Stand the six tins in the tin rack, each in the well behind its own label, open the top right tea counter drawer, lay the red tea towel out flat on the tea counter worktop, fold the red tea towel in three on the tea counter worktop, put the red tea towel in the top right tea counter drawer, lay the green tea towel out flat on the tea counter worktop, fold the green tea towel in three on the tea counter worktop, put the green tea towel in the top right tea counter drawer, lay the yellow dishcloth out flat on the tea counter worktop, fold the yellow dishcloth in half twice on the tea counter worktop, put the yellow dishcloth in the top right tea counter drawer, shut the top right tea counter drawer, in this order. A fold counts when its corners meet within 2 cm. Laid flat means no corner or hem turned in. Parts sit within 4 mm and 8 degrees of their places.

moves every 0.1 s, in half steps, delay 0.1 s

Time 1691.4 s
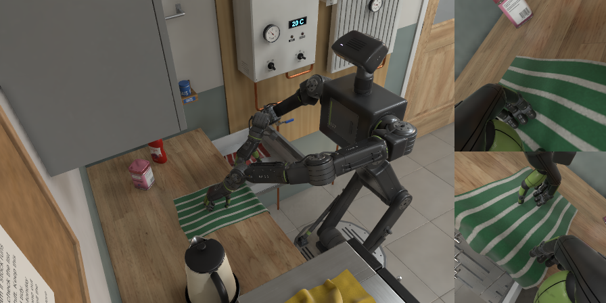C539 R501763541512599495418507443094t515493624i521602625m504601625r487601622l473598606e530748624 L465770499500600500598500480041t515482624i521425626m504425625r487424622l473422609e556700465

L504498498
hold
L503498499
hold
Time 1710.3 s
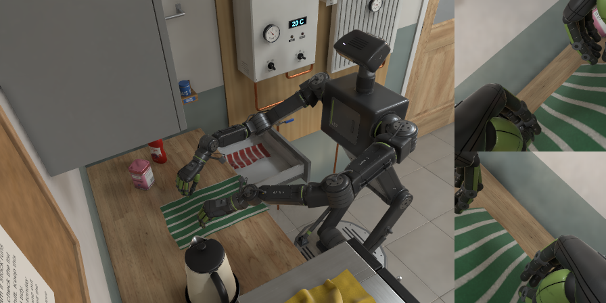C539 R433763507480596479435471429005t515537624i521557626m504557626r487558622l473560609e513735584 L452762470454589497588547506000t513448619i521451623m504447624r487443622l472441609e566711449

hold
hold
hold
hold
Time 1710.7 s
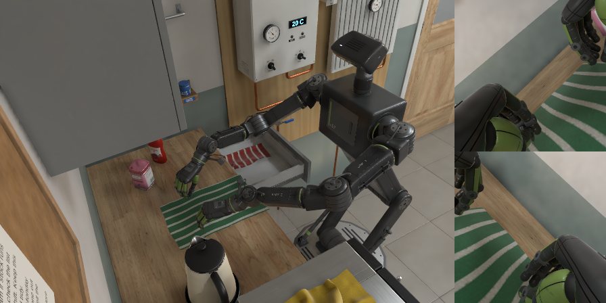C539 R434762507480596479436470429005t515537624i521557626m504557626r487558622l473560609e513735585 L453761471453588497588547506000t513448619i521451623m504447624r487443622l472441609e567711448

hold
hold
Le495488504
L506494501e489474507
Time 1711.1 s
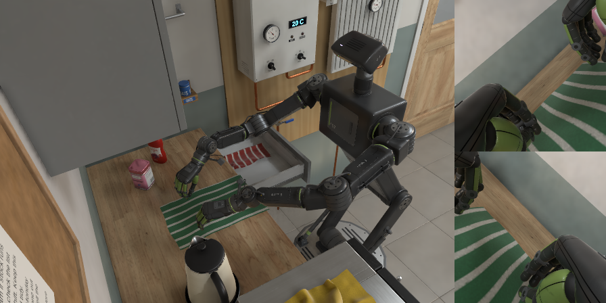C539 R433762507480596479436471429005t515537624i521557626m504557626r487558622l473560609e513735585 L452762470453588497588547506000t513448619i521451623m504447624r487443622l472441609e567710449

Le484468511
Le488470511
L503498499e483470515
Le485468517
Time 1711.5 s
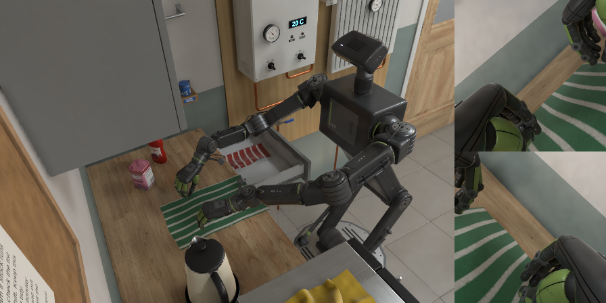C539 R433762507480596479436471429005t515537624i521557626m504557626r487558622l473560609e513735585 L452761471453588497588547506000t513448619i521451623m504447624r487443622l472441609e564703450

L503496499
hold
hold
R530494516500502500500t500498500i500502500m500502500r500501500l500502500 L531496510499498497500t502517506i500490503m500495502r500498500l500498500
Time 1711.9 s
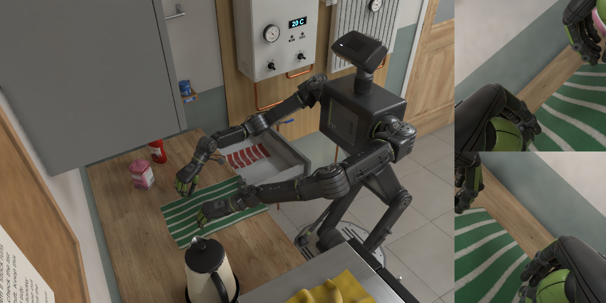C539 R433762507480596479436471429005t515537624i521557626m504557626r487558622l473560609e513735585 L452761471453588497588547506000t513448619i521451623m504447624r487443622l472441609e564700451

R556492530501504498500t500494500i500506500m500506500r500505500l500505500 L559494523501494494500t502520506i501487503m500491502r500495500l500494500
R570492539502506497500 L570490527503494492500i501486503r500495500
R569492536502506497500t501495500i500505500m500505500r500505500l500504500 L572492528502494489500
R568494535502504497500t501496500i500504500m500504500r500504500l500504500 L571496526502494489500t502515502i499490501m500494500r500496500l500496500e515466483
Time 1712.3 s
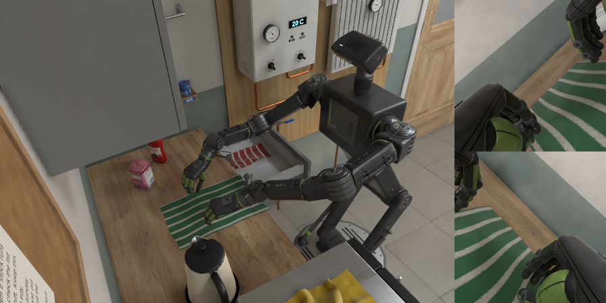C539 R445761513480596480433472431015t514532624i521562626m504562626r487562622l473564609e517742597 L464760475457590496590543509007t514462624i522441625m504439625r487438622l472435609e569696444

R566494534502504497500t500495500i500505500m500505500r500505500l500505500 L570496525502494489500i499496500m500497500
R565494536504506498500t500495500i500504500m500504500r500504500l500505500 L567494525502494489500t500507500i499495500m500495500r500495500l500495500
R565494536504506498500t500495500i500505500m500505500r500505500l500505500 L568496526502494489500i500495500m500496500r500495500l500496500
R567494537502504497500t500495500i500504500r500504500l500504500 L568494526501494491500t500506500i500495500m500495500r500495500l500495500e509478494
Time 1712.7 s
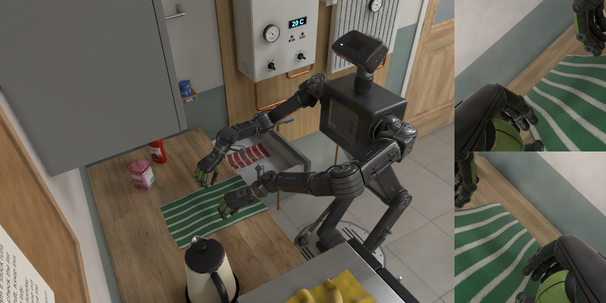C539 R458760521481597483430474434026t515526624i521567626m504568625r487568622l473570609e522747607 L479760481464593496592536514024t515473624i521434625m504433625r487433622l472431609e572691440

R568494535502504497500t500495500i500505500m500505500r500505500l499505500 L568494526501494491500t500505500i500495500m500495500r500496500l500496500
R568494535502506497500t500496500i500504500r500504500 L568494526502494489500t500505500i500495500m500495500r500495500l500495500
R565492536502506497500t500495500i500505500m500505500r500505500l500505500 L568494526502494489500t500505500i500495500m500495500r500495500l501495500
R566494534502504497500t500496500m500504500r500504500l500504500 L568494526502494489500t500505500i500496500m500496500r500495500l501495500e506482499
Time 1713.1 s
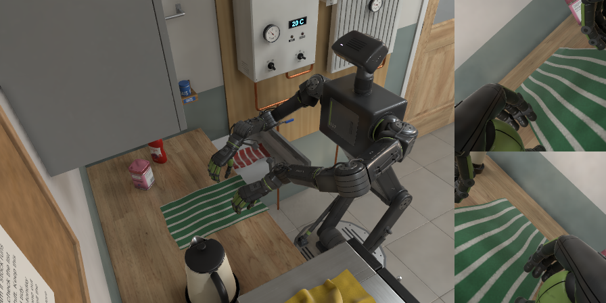C539 R472759528482597484427476436037t515521624i521573626m504573626r487574622l472576609e528750616 L493759486471595495594530519037t515479624i521427625m504427625r487427622l472425609e575687438

R568494535502504497500t500495500i500504500m500505500r500505500l500505500 L568494526502494489500t501505500i500496500m500495500r500495500l500495500
R567494537502506497500t500496500i500504500m500504500 L568494526500494488500t501504500i500496500m500496500r500496500l500496500
R561492534504506498500t500497500 L563494523501494491500
R539496520l500501500 L541496514t500502500
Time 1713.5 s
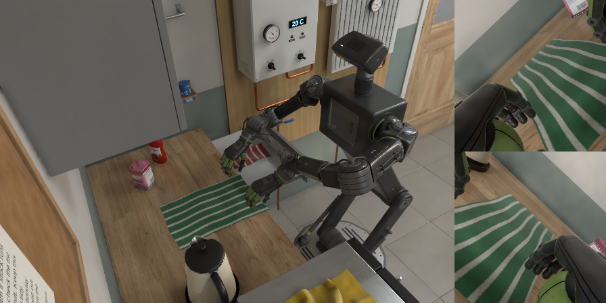C539 R486758536483598486424478439048t515516624i521578626m504579626r487579622l472581609e533751624 L508758492478597495595523523048t515484624i521422625m503422625r487421622l473419609e575685438

L516498505499498497500
hold
hold
hold
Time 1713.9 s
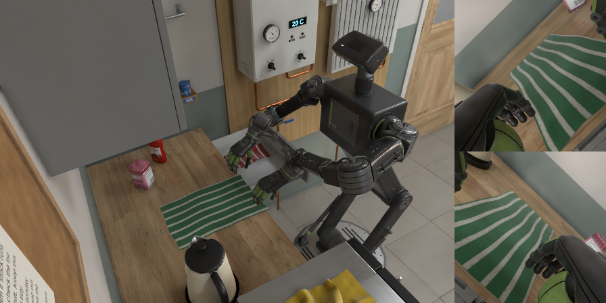C539 R489758538483598487424479439050t515515624i521579626m504579626r487579622l472582609e533751624 L511758493480598494595521524050t515486624i521421625m503421625r487420622l473418609e575684438

R504496500
hold
L502500501
L500500500
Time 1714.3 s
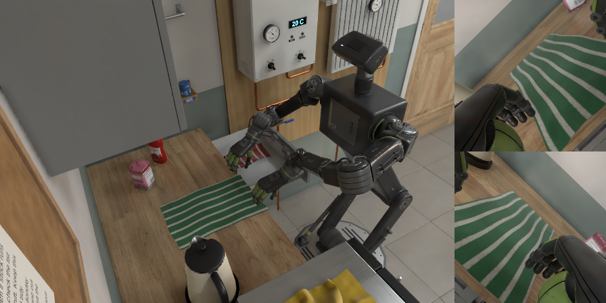C539 R489758538483598487424479439050t515515624i521579626m504579626r487579622l472582609e533751624 L511758493480598494595521524050t515486624i521421625m503421625r487420622l473418609e575684438

hold
hold
hold
R480498487t501504500i500498500m500499500r500498500l500497500 L480498490501502503500t500496500i500502500m501501500r500502500l500502500e500496500
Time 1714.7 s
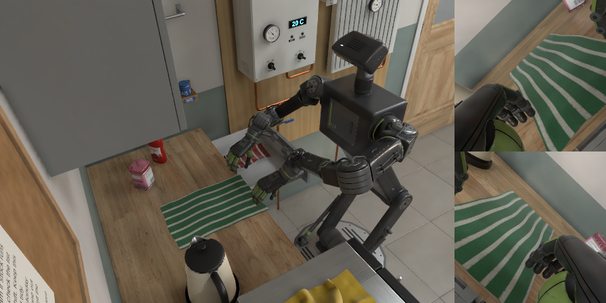C539 R489758538483598487424479439050t515515624i521579626m504579626r487579622l472582609e533751624 L511758493480598494595521524050t515486624i521421625m503421625r487420622l473418609e575685438

R456498472497498501500t501512499i500494499m500496499r500495500l500495500 L457498478500504507500t501488499i500506500m501503500r500505500l500505500
R446498466497496501500t500503500i500498500m500499500 L444500472500504507500t500495500i500502500m500502500
R446500469499496502500t500511498i500493499m500495499r500495500l500495500 L444502472499504506500t501486498i500508499m500505499r500505500l500505500e496508502
R448500470498496503500t500500501i500496500m500496500 L447498476497504508500t499500500i500502500m500501500e495504504
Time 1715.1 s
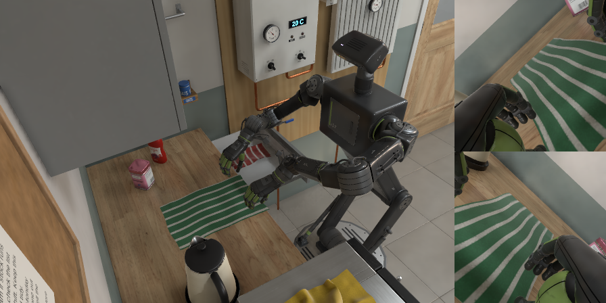C539 R478758532484598486425478438038t515523624i521575625m504577625r487574622l472576609e529750618 L500759488476597495594525522036t516476624i521426625m504424625r487426622l473424609e575685438

R450500471t500502501i500496500m500495500r500495500l500495500 L448498477499504509500t500490498i500507499m500504499r500505500l500505500e491510506
R450500471498498503500i500497501m500496501 L450500478499504509500t499503501i500502500m500504500e492514505
R447500472497498505500t500503500i500496500m500496500r500495500l500495500 L449502475497504508500t500500501i500504500m500504500r500505500l500505500e491514506
R449504473496498502500i500496500m500495500l500497500 L449506475499504506500m500504501e490516508
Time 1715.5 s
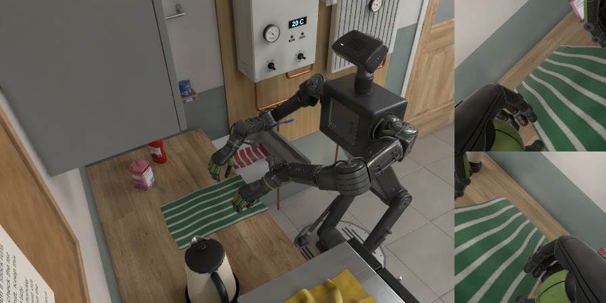C539 R466759525482597484427476436030t515525625i521569625m504570625r487569622l473571609e525748611 L488759483470595494594530518028t515473624i521431625m504429625r487431622l473429609e573688440

R448500474496498502500t500508498i500496499m500498499r500496500l500495500 L448500477500504507500t500498500i500503500m500504500r500504500l500504500e490516508
R448502474498496503500t501518495i500491498m500496499l500497500 L448502477499504509500t500497500i500503500m500505500r500503500l500503500e489516510
R448504474t500503500i500496500m500495500r500496500l500496500 L450504478499504509500t500496500i500503500m500505500r500504500l500504500
R449504475498498503500t500498502m500496501 L451504476497504508500i500503500m500505500r500503500l500503500
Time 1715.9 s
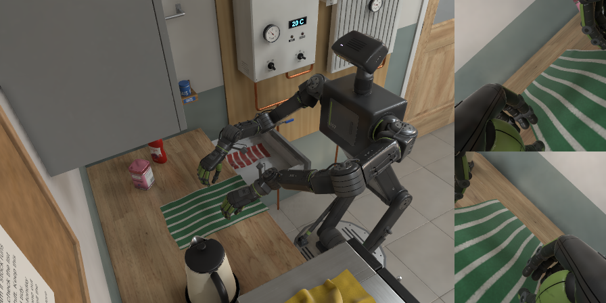C539 R454760520481597483428474435011t516538622i521561624m504565625r487564622l473566609e520745603 L476760478465594495592535515021t515471624i521435625m504435625r487436622l472434609e571691442

R449506475497498505500t499495503i500499502m500496501r500496500l500496500 L449504475499504509500t500497500i500504500m500505500r500504500l500504500
R447508476t500499500i499500500m500499500 L447508476499504509500t500497500m500504500
R445512475496498502500t501511497i500493498m500496499r500497500l500497500 L447512476499504509500t500496499i500501500m500501500r500503500l500503500
R447518476495498504500t500506499i500496499m500498499 L448516477498504511500t501485495i500507498m500504498e480536528
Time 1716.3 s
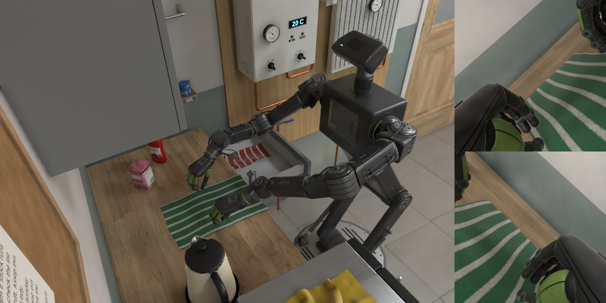C539 R442763514480596480430472435011t516535623i521560625m504562625r487560622l473562609e517742595 L463762473460592495591540512013t515467624i521439625m504439625r487440622l472438609e567697446

R452524479t501513496i500492498m500496498 L454522479498502511500t500498500i500501500m500501500r500502500
R463532484498500503500t500498501i500501501m500499500r500499500l500499500 L465532485499502509500t500493498i500504499m500503499l500501500
R477540488t501508497i500496499m500496500 L477540488t499505503i500500501m500501501
R490526494t500497501i500501500m500501501 L490526494t500495498i500503499m500502499
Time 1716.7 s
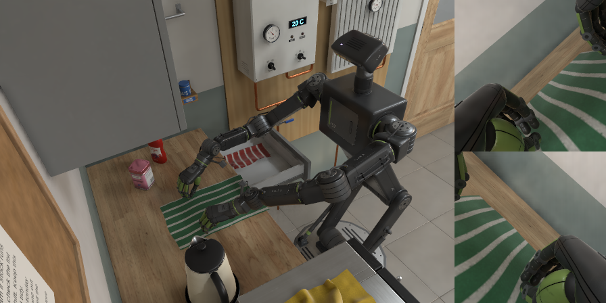C539 R433770511479595479431470435000t516542622i521556624m504558624r487559622l473561609e516739587 L454769469455589495589545510002t516460622i521443624m504442624r487442622l472439609e564706451

Rt501509497i500494498m500498499 Lt499505502i500499501m500500501
Rt499498501i500500501m501500500 Lt500497499i500503499m500502499r500505500l500505500
Rt500506498i500496499m500497499 L503502499t502489496i499507498m500504499
Rt499492503i500503501m500501501 Lt500508503i500499501m500499501r500499500l500499500
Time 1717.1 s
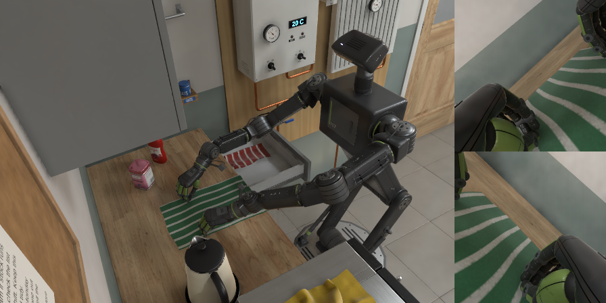C539 R432772510478595479431469435000t516544622i521555625m504557624r487558622l473560609e516739587 L454770469455589495589545510000t516454621i521445624m504445624r487445622l472443609e564707452

Lt499512504
R503498499 Lt499515505m500497501
Rt500493501 Lt499515504
Rt500493501 Lt499515504
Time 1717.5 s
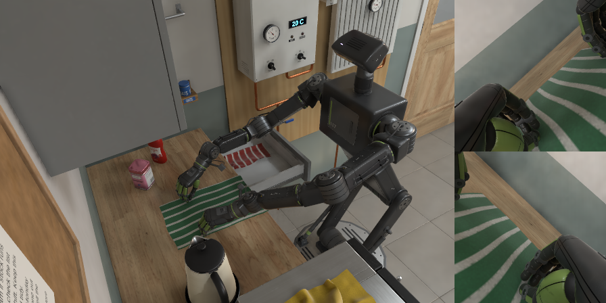C539 R432771510478595478431469435004t515540623i521558625m504558625r487558622l473560609e516739587 L454769469454589495588546510001t515458623i521442626m504442625r487442622l472440609e564707452

R501502498t500493502 L502506497t499515503
R499502497t500493502 L498506496t499516503
R497504498 L496508495t499516503
R495504497t500494502 L494510494t498515502
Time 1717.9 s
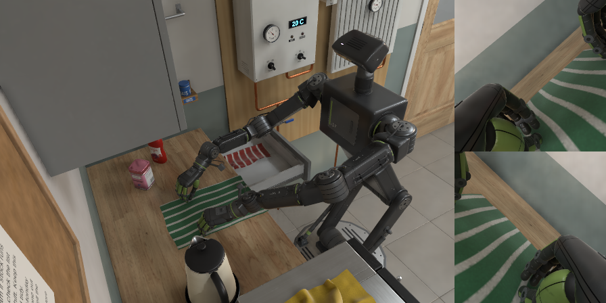C539 R432771510478595478431469435007t516536624i521558625m504558625r487558622l473560609e515738586 L453769469454589495588546510006t516463624i521442626m504442625r487442622l472440609e563707453

R493506496 L493512493498500499500t498514502
R492506495 L493514493t497513502
R492508495t498496501 L491516492t496511502
R493508496502500501500t498497500 L491516492
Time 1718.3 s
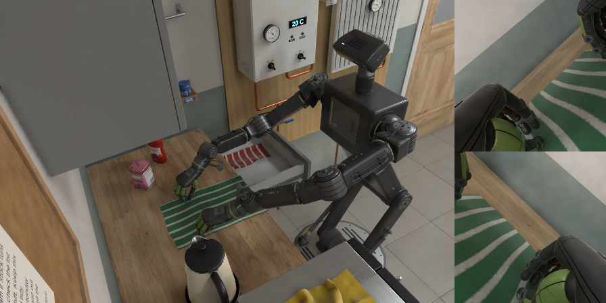C539 R430770509478595478431469435009t516534625i521558625m504558625r487558622l473560609e515736583 L451768468454589495588546510009t517467624i521442626m504442625r487442622l472440609e562707455

R493508496 L491516492t495510502
R493508496 L491516492t495509502
R495508497t498497500
L499516494
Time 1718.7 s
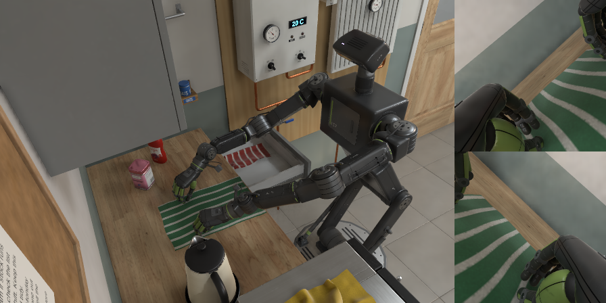C539 R429771508477595479431469435008t515535624i521558625m504558625r487558622l473560609e514735582 L449768467455589495588546510008t516466625i521442626m504442625r487442622l472440609e561707457

Rt498498501 Lt495509502
hold
Rt498496501i500502500m500501500r500501500l500502500 Lt495511501i500498500m500498500r500498500l501498500
R503488502 L506500499
R511466505t498494501i500502500m500502500r500503500l500502500 L513478501t495512501l500498500
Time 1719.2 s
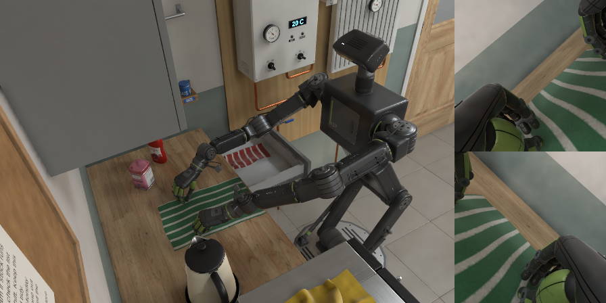C539 R429770509478595479431469435011t514534625i521559625m504559625r487559622l473562609e514735582 L449768467455589495589545510010t514466625i521441625m504440625r487440622l473438609e561707457

R528454512t500495500i500503500m500504500r500504500l500503500 L530466512498500499500t496515501i500496500m500497500r500496500l500496500e516458467
R551458525t501500499i500502500m500502500r500502500l500502500 L553464524t500506500i500498500m500498500r500498500l500498500
R563470532500500500500t501498499i500504500m500504500r500504500l500504500 L566476530500498496500t503498499i500496500m500496500r500496500l500496500
R561482531501502498500t501499500i500502500m500502500r500502500l500502500 L563486528501496494500t504493499l500498500
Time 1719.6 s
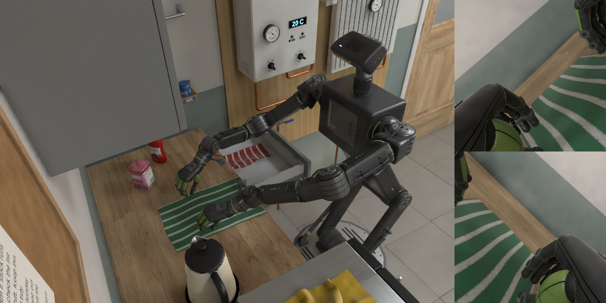C539 R437762513477595479431469435017t514530624i521562625m504562625r487563622l473565609e516740592 L458763471456590494589544511024t512477625i521438625m504437625r487437622l473435609e566699448

R556494528502502497500t501496500i500504500m500505500r500504500l500504500 L558496524503496492500t503496499i500495500m500496500r500495500l500496500
R552498526503502495500t500498500m500503500e512514541 L556500523502496489500i500497500r500497500e511476486
R554496527t500496500i500505500m500504500r500504500l500504500 L556496523502496489500t501502500i500496500m500496500r500496500l500496500e509472489
R557494529502502497500t500498500i500502500 L557496526501496491500i500498500m500498500r500498500e508478491
